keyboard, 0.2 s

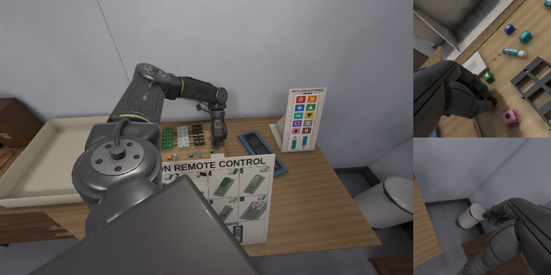R 457 220 68, 0 100 0, 80 0 60, 81, tips 13 -10 103, 18 89 104, 3 89 105, -11 90 102, -24 88 86. L 37 574 465, 0 100 0, -9 0 100, 0, tips 13 -34 104, 19 -47 105, 6 -46 105, -8 -34 53, -17 -33 49. Base. Head 53 49. Camera 599, 0 76 65, 100 0 0

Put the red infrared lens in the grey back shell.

L> d4 r17 w1 q4 j1 index 1 1 -1 ring 0 0 -1 little 0 0 -2
